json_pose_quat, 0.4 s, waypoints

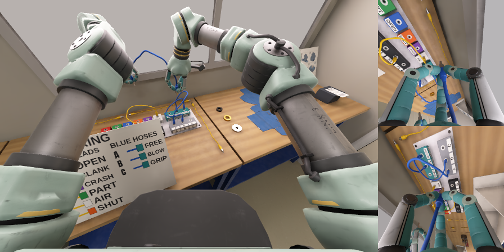R 638 56 276, 15 18 -97, -91 42 -6, 7, tips 0 -13 144, 9 5 144, -10 5 144. L 722 288 276, 35 -12 -93, 83 50 25, 7, tips 0 14 143, 9 -4 142, -10 -5 143. Base. Head 0 46. Camera 111 -1 576, 69 0 -72, 0 -100 0
{"right": {"position": [0.638, 0.056, 0.276], "rotation": [0.115, -0.537, 0.835, 0.036], "gripper": 0.007, "thumb": [0.000, -0.013, 0.144], "index": [0.009, 0.005, 0.144], "middle": [-0.010, 0.005, 0.144]}, "left": {"position": [0.722, 0.288, 0.276], "rotation": [0.186, 0.500, 0.845, 0.039], "gripper": 0.007, "thumb": [0.000, 0.014, 0.143], "index": [0.009, -0.004, 0.142], "middle": [-0.010, -0.005, 0.143]}, "base": [0.000, 0.000, 0.000], "head": [0.001, 0.800]}

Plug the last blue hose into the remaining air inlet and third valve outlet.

{"right": {"position": [0.637, 0.056, 0.277], "rotation": [0.116, -0.538, 0.835, 0.035], "gripper": 0.025, "thumb": [-0.001, 0.015, 0.125], "index": [-0.018, -0.015, 0.118], "middle": [0.018, -0.016, 0.118]}, "left": {"rotation": [0.187, 0.500, 0.845, 0.039], "gripper": 0.018, "thumb": [0.000, -0.013, 0.124], "index": [-0.013, 0.015, 0.121], "middle": [0.011, 0.015, 0.123]}, "base": [0.037, -0.069, -0.017]}
